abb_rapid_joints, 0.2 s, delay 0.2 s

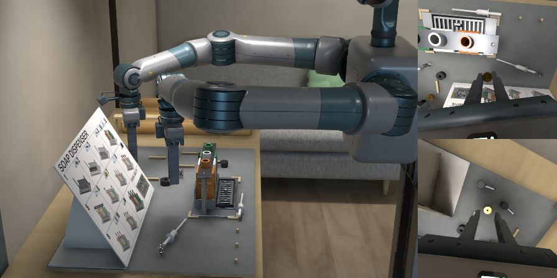R joints 92 17 -101 59 -83 82 -154, 766 -142 920, -1 0 -100, 25 -97 0, 41. L joints 99 28 -102 100 -84 81 84, 606 104 964, 1 0 -100, -22 98 -1, 25. Torso joints 701. Base. Camera 406 1586 1661, 6 -93 -37, -100 -7 -1
T_ROB_R: MoveAbsJ [92.2,17.4,-101.3,59.1,-82.6,82.0,-153.7], vmax, fine, tool0;
T_ROB_R: g_MoveTo 40.6;
T_ROB_L: MoveAbsJ [99.2,27.7,-101.7,100.4,-83.8,80.8,84.1], vmax, fine, tool0;
T_ROB_L: g_MoveTo 24.7;
Set_torso [700.7];
Set_base [0.0,0.0,0.0];

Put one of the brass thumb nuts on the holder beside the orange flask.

T_ROB_R: MoveAbsJ [92.2,17.4,-101.3,59.1,-82.6,82.1,-153.7], vmax, fine, tool0;
T_ROB_L: MoveAbsJ [105.2,29.6,-100.9,107.7,-78.6,83.0,125.6], vmax, fine, tool0;
T_ROB_L: g_MoveTo 0.0;
Set_base [0.0,-0.1,0.0];
